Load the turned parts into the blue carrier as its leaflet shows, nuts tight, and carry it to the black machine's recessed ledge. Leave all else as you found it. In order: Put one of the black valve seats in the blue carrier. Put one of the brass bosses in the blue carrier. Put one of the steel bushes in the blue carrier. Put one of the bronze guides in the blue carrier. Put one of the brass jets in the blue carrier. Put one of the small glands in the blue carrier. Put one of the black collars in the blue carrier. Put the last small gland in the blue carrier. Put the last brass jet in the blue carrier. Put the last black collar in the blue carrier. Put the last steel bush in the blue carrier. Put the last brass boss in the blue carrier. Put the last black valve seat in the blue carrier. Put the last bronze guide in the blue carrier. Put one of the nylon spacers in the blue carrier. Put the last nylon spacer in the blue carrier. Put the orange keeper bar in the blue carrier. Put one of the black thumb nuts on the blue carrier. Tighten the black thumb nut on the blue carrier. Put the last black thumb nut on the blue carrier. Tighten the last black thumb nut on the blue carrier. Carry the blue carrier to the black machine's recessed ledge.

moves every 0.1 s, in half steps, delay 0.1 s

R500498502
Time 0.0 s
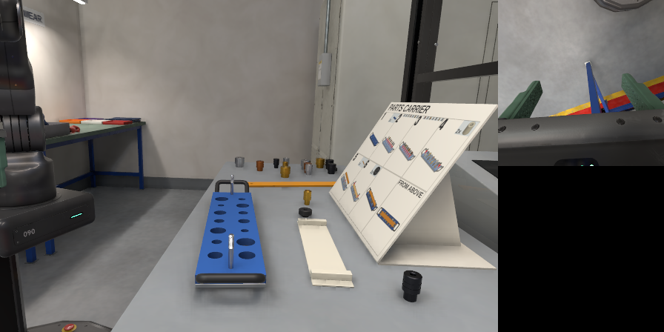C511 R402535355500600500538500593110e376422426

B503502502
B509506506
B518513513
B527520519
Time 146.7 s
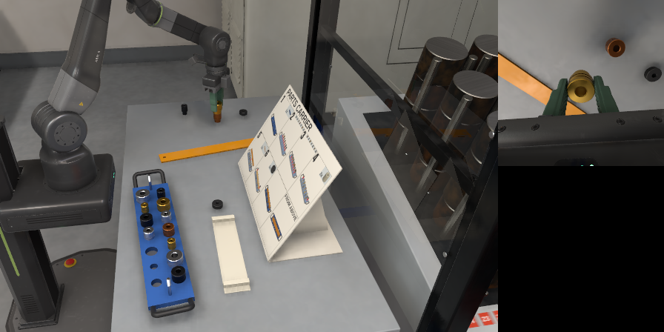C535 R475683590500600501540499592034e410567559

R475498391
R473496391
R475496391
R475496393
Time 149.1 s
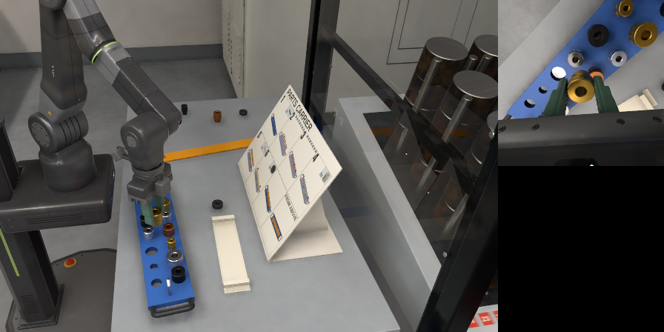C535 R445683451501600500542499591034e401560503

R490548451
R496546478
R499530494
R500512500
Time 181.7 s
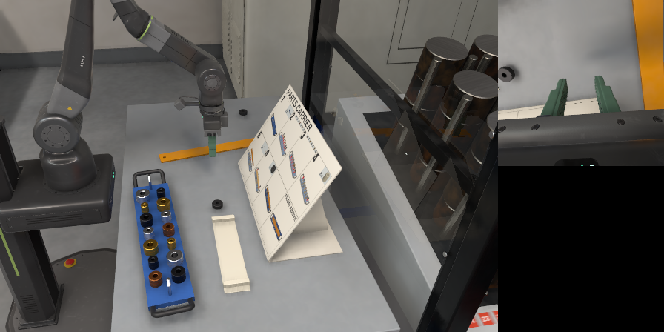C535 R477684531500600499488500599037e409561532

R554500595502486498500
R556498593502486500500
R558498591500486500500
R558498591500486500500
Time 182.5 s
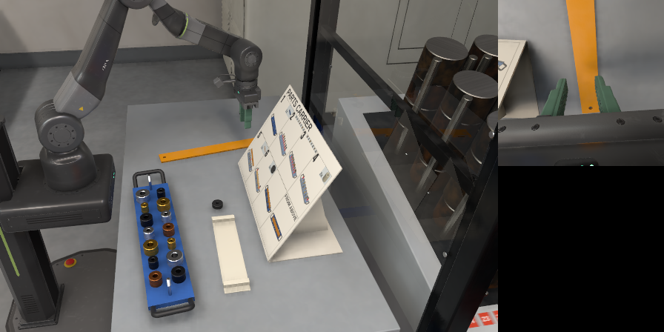C535 R501684571500600500468500595037e425573551

R556500591500486498500
R556500591502486498500
R556498589502486500500
R556498591502486500500
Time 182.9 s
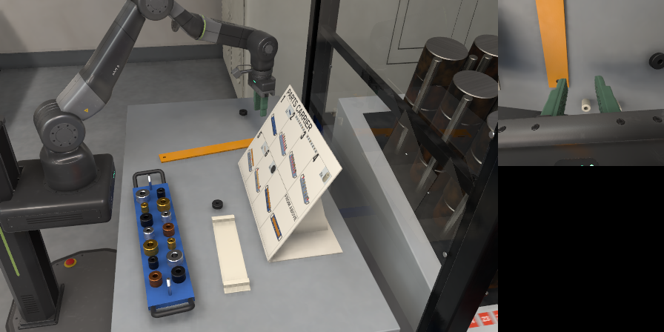C535 R514684592500600500458500591037e434583562

R556498591500486498500
R553504587500486498500
R544520574502486500500
R534534553502490500500
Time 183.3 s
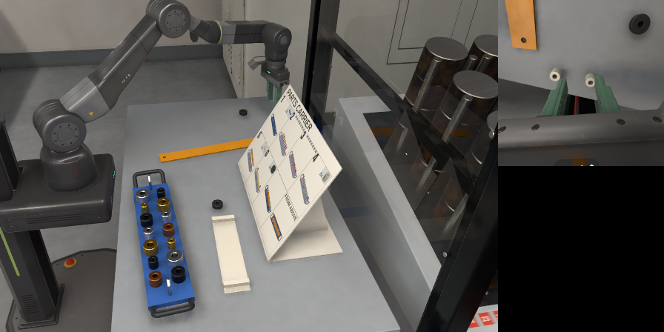C535 R525685611500600500448500586037e443599574

R519538530502494498500
R507532511
R500516500
R498504498500500500500
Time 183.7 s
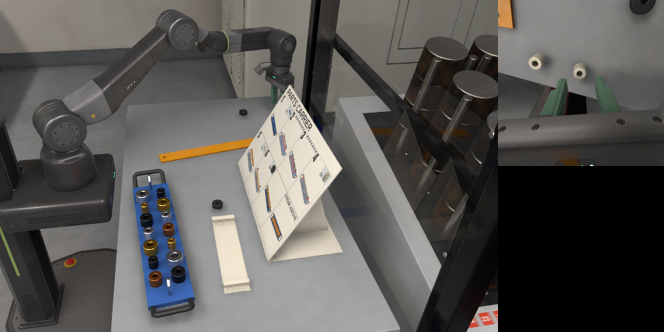C535 R529692617500600500445500583037e447611579

hold
hold
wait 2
R498498496
R499498494
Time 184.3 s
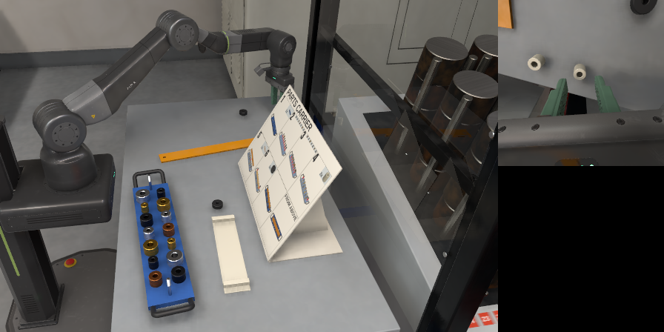C535 R529693617500600500445500583037e448611579

hold
hold
R498500498
R496512498
R496528498
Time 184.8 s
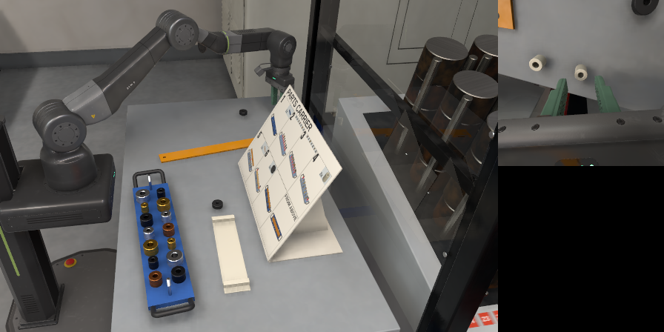C535 R529693617500600500445500583037e448611579

R496536498
R498536498
R498530498
R498522498
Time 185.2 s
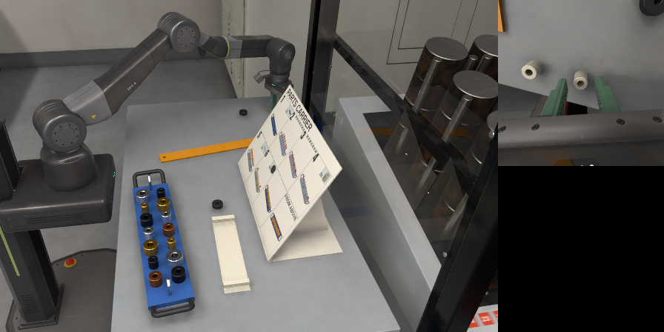C535 R529700616500600500445500583037e448613580

R498510498
hold
hold
R498498498500500500463
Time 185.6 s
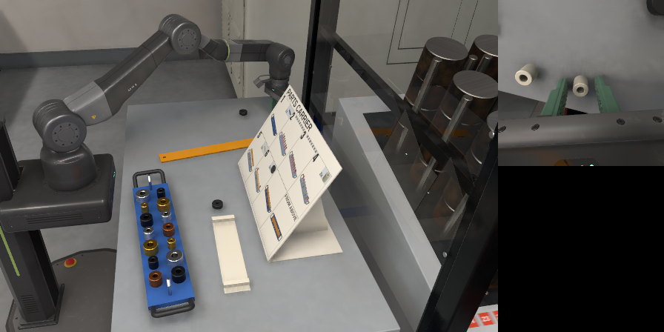C535 R529703616500600500445500583037e449614580

hold
hold
hold
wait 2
R498492498
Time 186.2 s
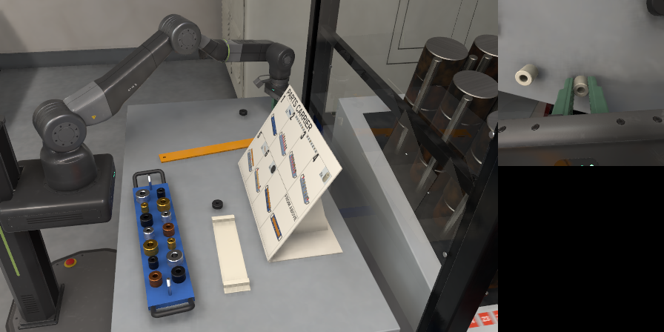C535 R529703616500600500445500583018e449615580

R498470498
R498442498
R498414498
R495398494
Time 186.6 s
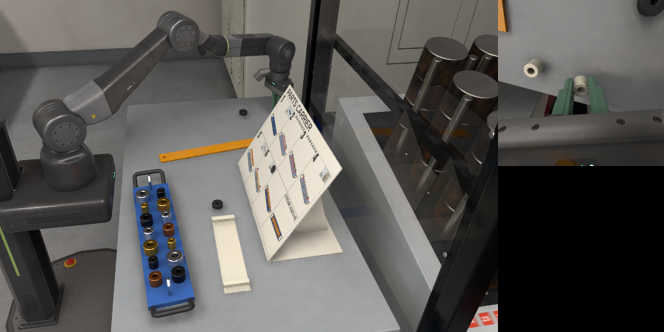C535 R529695616500600500445500583018e448612579

R480400474
R462414453500498500500
R444446433
R433476420
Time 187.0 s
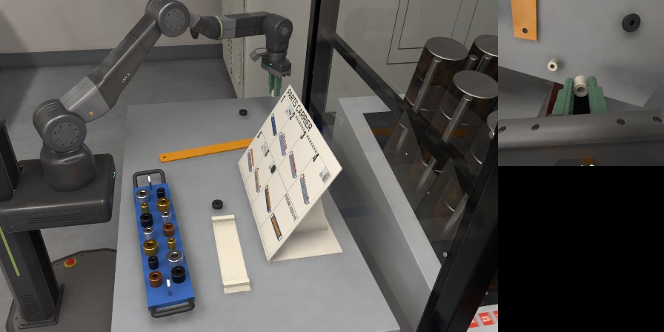C535 R523676610500600500444500583018e442599574

R427492413
R425496411500498500500
R425498413
R425498411
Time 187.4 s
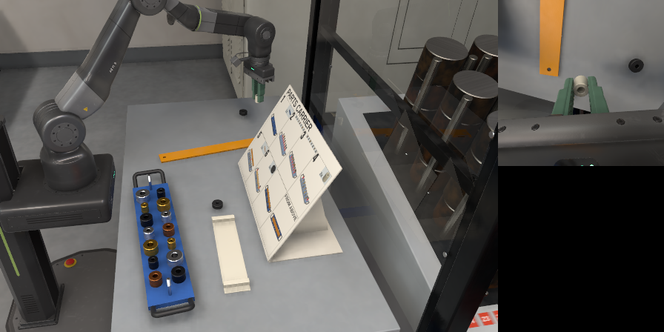C535 R508675591501600501443500582018e430580562

R427498413498498502500
R427498413
R427498413
R425498413500498500500
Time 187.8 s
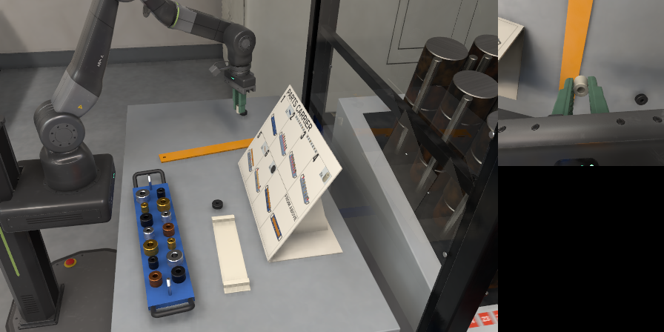C535 R493675573500600500443500582018e418569551

R425498413
R427498413
R427498413
R425498413500498502500
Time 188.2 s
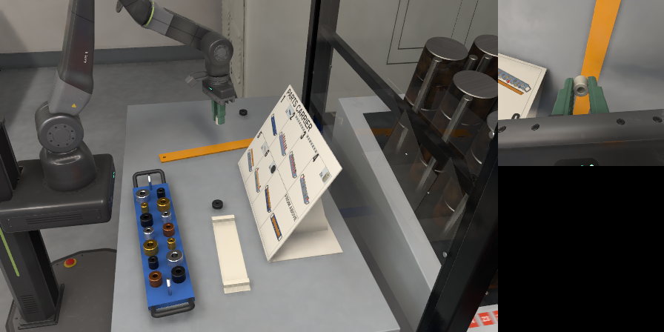C535 R477675554500600500442500581018e406561541

R425498415
R427498415498498500500
R427498413
R427498413
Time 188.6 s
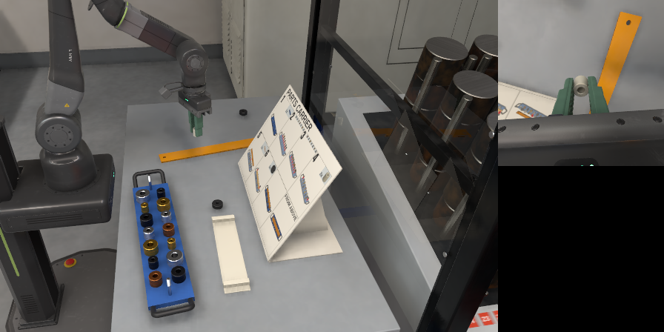C535 R461674536500600500441500581018e393556532

R427500413
R427500415500498502500
R427500415
R429502416498498500500
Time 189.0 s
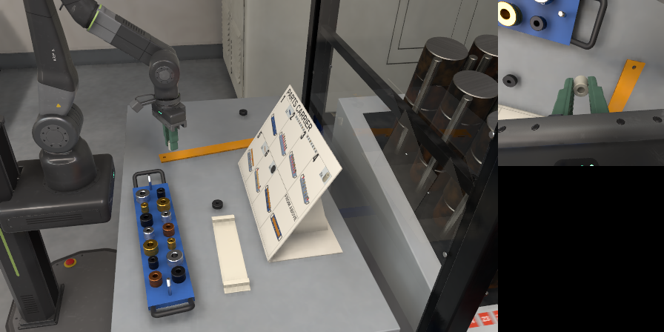C535 R447675519500600501440499580018e379553525

R438514426
R451530442
R473538464
R489538483
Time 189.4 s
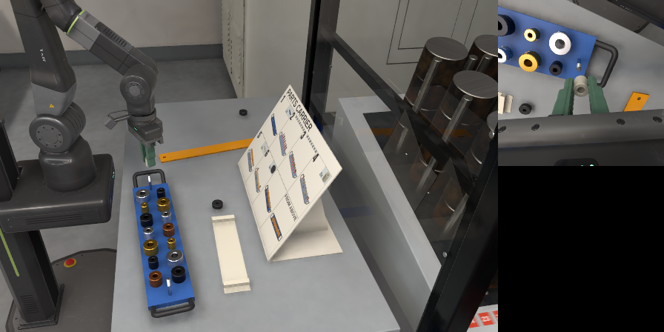C535 R433679503500600501440500580018e372553524

R498524496
R500508500
hold
hold
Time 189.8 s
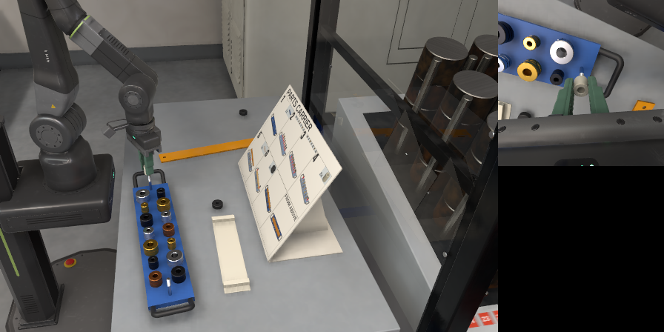C535 R433683501500600500439500580018e378553523

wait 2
R502502502
hold
R502500502
hold
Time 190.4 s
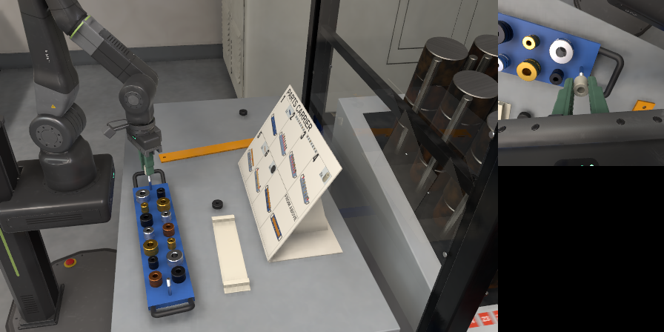C535 R433683502500600500439500580018e378553523

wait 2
R500502502
R500504502
R500506502
R500510500
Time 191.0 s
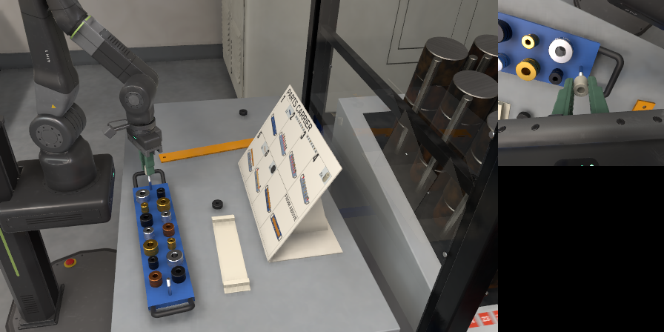C535 R433684502500600500440500580018e378553523

R500510500
R498510500
R498510500
R500512500
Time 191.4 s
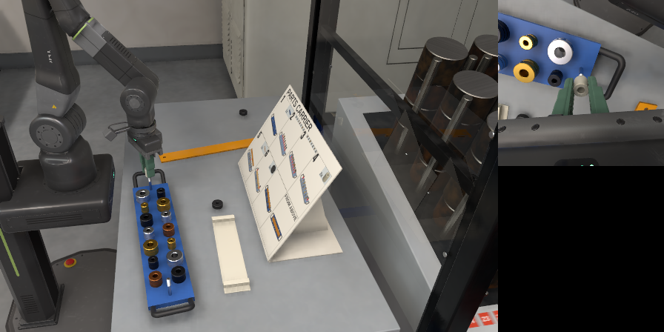C535 R433686502500600500440500580018e381554523

R500510500
R500510502
R500510502
R500510500
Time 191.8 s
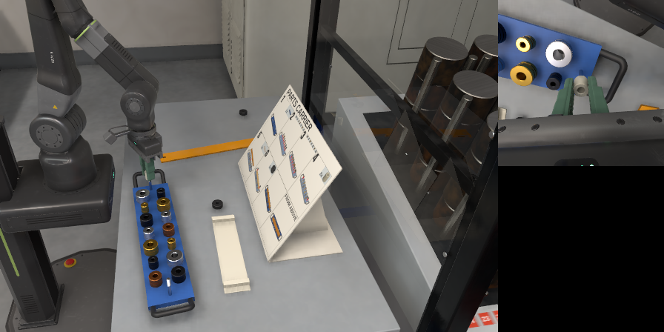C535 R433688502500600500440500580018e384554522

R500510500
R500512500
R500512500
R498510500
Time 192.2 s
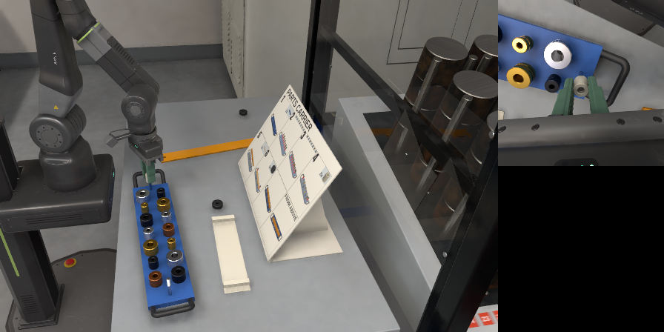C535 R433691502500600500440500580018e387554522

R498510500
R500510502
R500510502
R500510500
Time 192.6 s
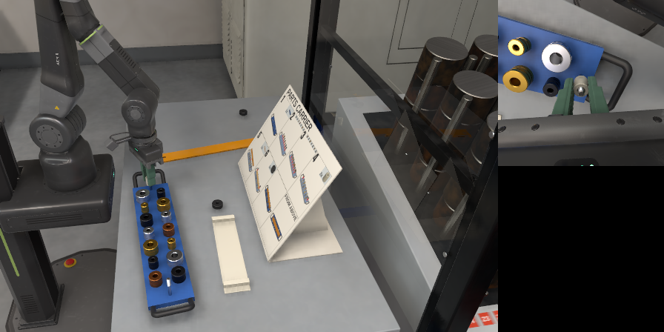C535 R433693502500600500440500580018e390555522

R500510500
R500510500
R500510500
R500510500
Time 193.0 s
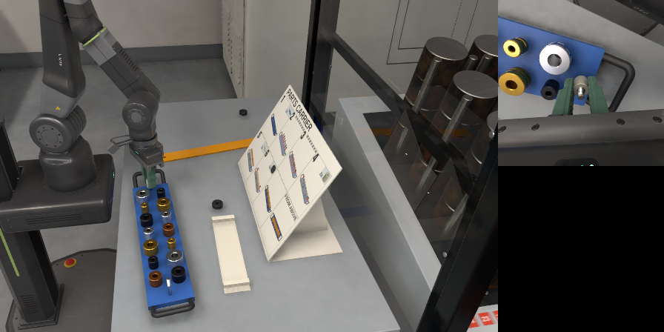C535 R433696502500600500440500580018e393556522

R498510500
R498512502
hold
R500504500
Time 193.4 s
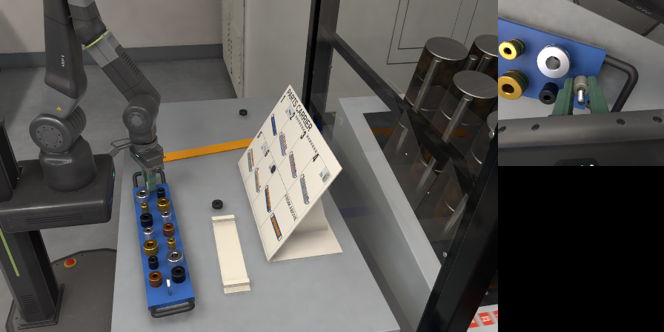C535 R433698502500600500440500580018e396557521

R500500500
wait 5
R500500500500500500515
R500500500500500500512
hold
hold
hold
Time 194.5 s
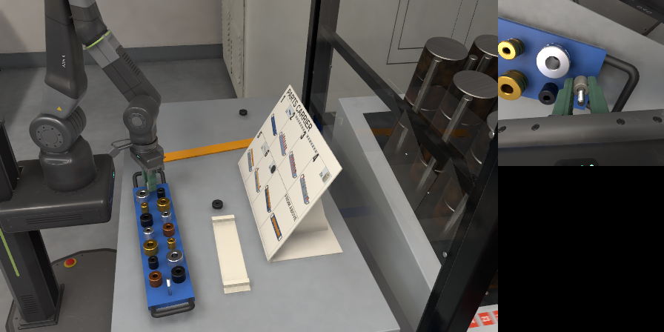C535 R433698502500600500440500580020e397557521

hold
R498486502
R500462502
R513442513
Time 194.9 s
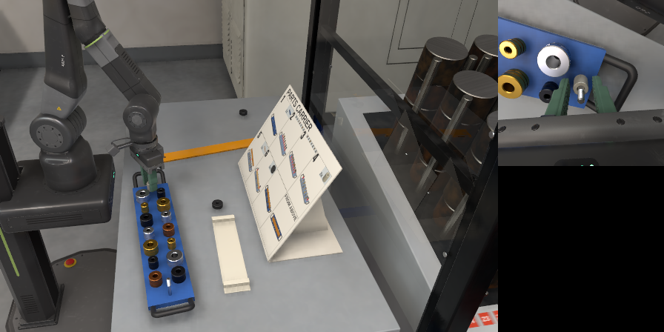C535 R433696502500600500440500580030e395556522

R533434533
R555446555500502500500
R572472569500504500500
R580492577
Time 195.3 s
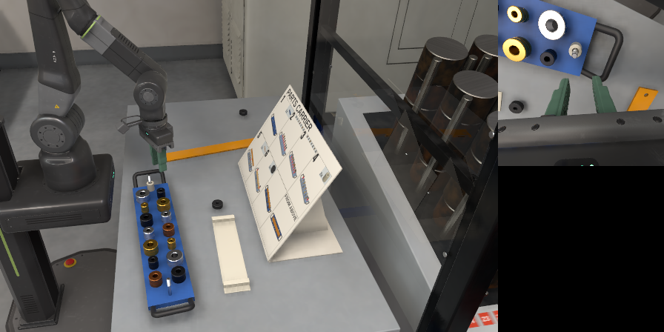C535 R440685509500600500440500580030e384554524

R581500579502504500500
R581502579502504500500
R581502579502504500500
R583502580502504500500
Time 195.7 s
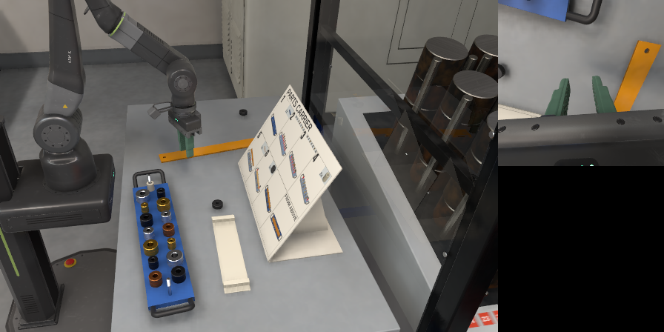C535 R459684527500600500443500582030e395556529

R581500579500504500500
R581500579500504498500
R582500577
R580500577502504500500
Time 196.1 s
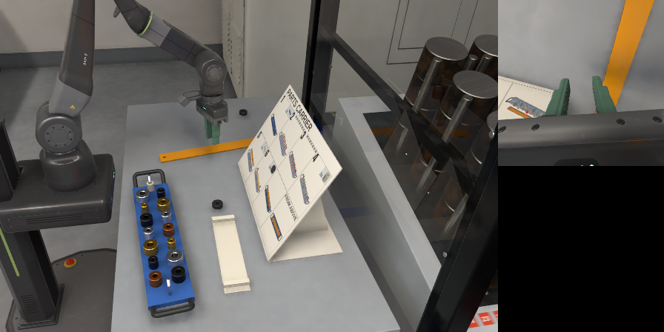C535 R477684545500600499445500584030e408561537

R580500577
R581500579502504498500
R582500577500504498500
R580500577500504498500
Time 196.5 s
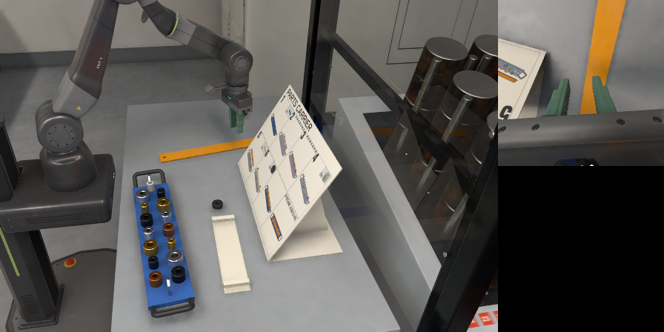C535 R495684562500600500447500585030e420569546

R580500577
R580498577502504498500
R580498577
R580498577500504500500
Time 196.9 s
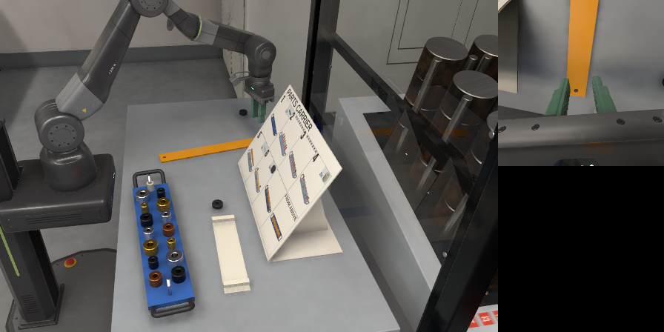C535 R512684579500600500450500586030e432579556

R580500577500504500500
R574508573
R563522560502504498500
R544534544
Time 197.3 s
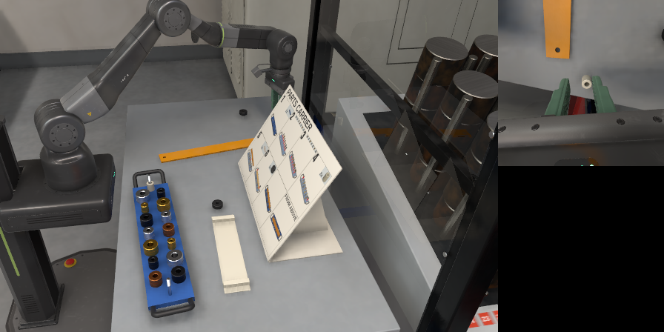C535 R529685595499600500452500588030e444595566

R524538524
R509530509
R502514500
hold
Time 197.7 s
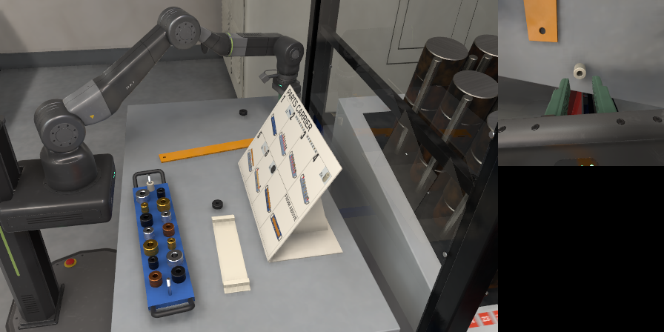C535 R534692600500600500453500588030e450606570

hold
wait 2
R496498496
hold
R496496496
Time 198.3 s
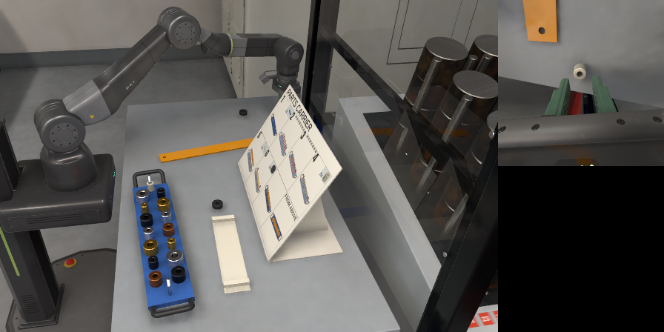C535 R534693600500600500453500588030e450606570

hold
hold
hold
R498514498
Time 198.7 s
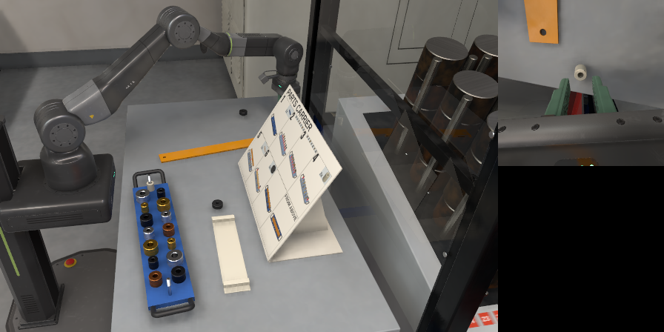C535 R533692600500600500453500588030e450606570

R498530498
R498540498
R498538498
R498530498
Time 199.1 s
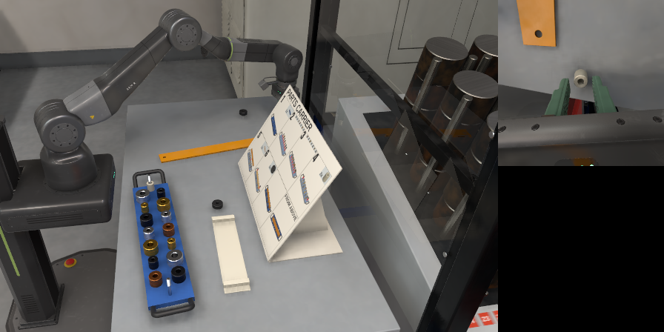C535 R533699600500600500453500588030e451608571

R498522498
R498510498
hold
hold
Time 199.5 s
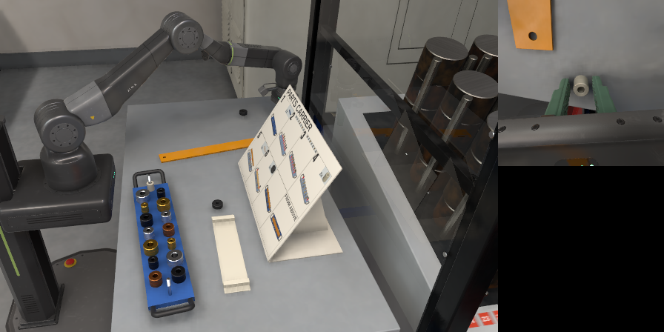C535 R533703599500600500453500588030e452610571

R498498498500500500470
hold
hold
hold
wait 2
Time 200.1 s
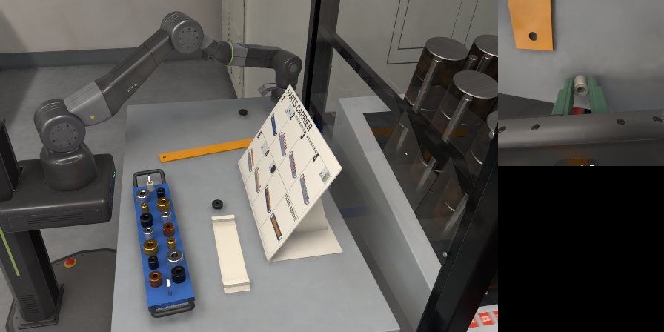C535 R533703599500600500453500588018e452610571

R498492500
R498470500
R498442498
R498414498
R500396498
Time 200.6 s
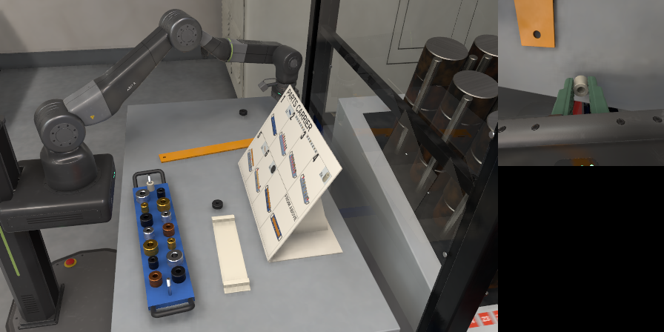C535 R533697600500600500453500588018e451607571

R498388498
R498386498500502500500
R498386498500506500500
R498386496500512500500
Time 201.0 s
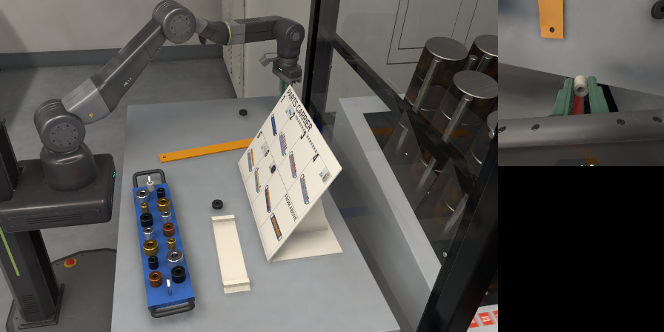C535 R533677599500600500453500588018e447601568

R493390487500516502500
R488396473500518502500
R477422442500520500500
R465452413500520500500
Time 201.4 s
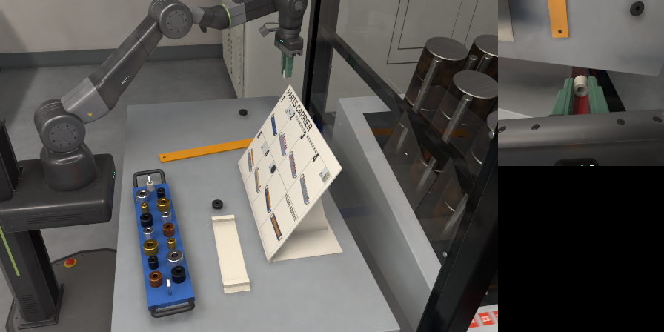C535 R532651597500600500463500593018e445597566

R459476396500520500500
R457492394500522500500
R455498394498522500500
R455498394498520500500
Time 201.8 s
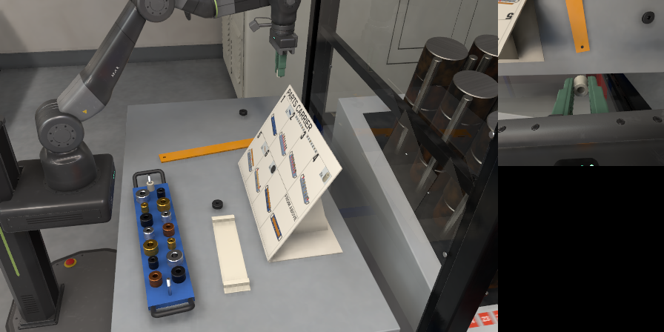C535 R525645577500600501478499598018e435580554

R457498394500520500500
R457498394500520500500
R457498394500520502500
R457498396498520502500
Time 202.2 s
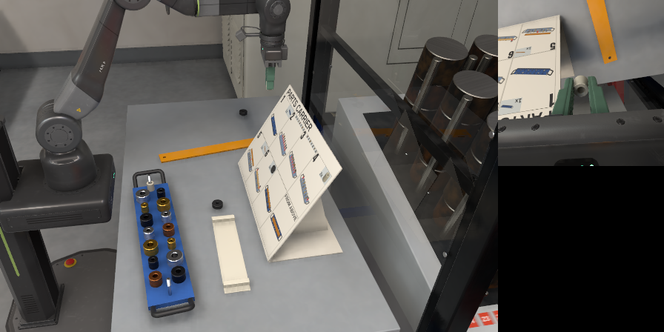C535 R516645554500600501493499600018e425570542

R457498396498520500500
R455498396500520500500
R455498394500520500500
R457498394498520500500
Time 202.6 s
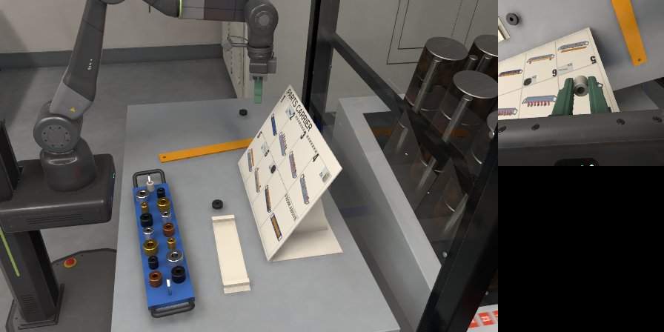C535 R507644531500600501509499600018e416564532

R457498396498520500500
R457498396500520500500
R457498396500522500500
R457498396498522500500
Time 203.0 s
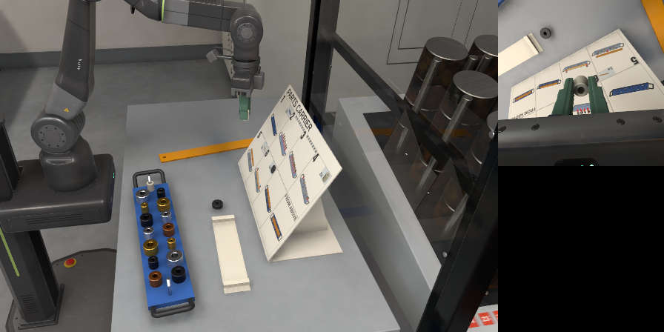C535 R498644508500600501523499597018e410561524

R457498396498520502500
R455500396498520502500
R457498396500520500500
R457498398500520500500
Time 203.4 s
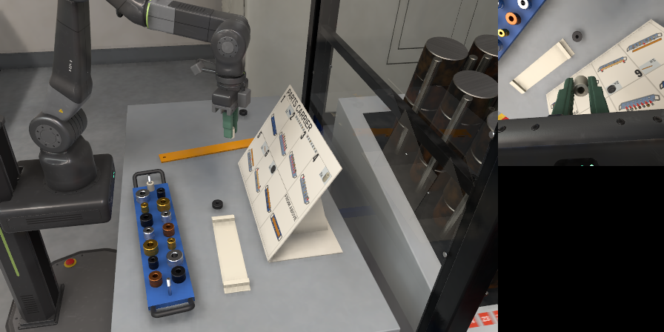C535 R489645485500600500538500592018e406560517

R457498396498520500500
R457498396498520500500
R457498396498520500500
R457500398498520500500
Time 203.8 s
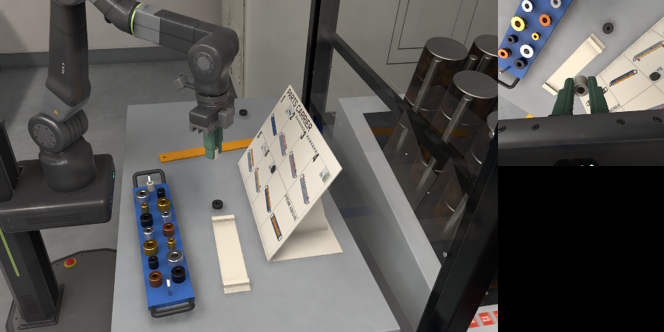C535 R480644463500600501552499585018e404560510

R457500398498520500500
R457498398500522502500
R457498396500522502500
R457500398498520500500
